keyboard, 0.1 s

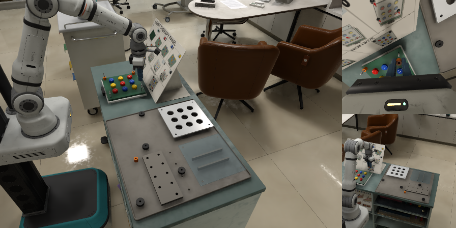R -141 669 1025, 0 100 0, -2 0 -100, 15. Base. Camera 781, 1 66 75, 100 -1 0

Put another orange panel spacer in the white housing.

> f9 w1 x15
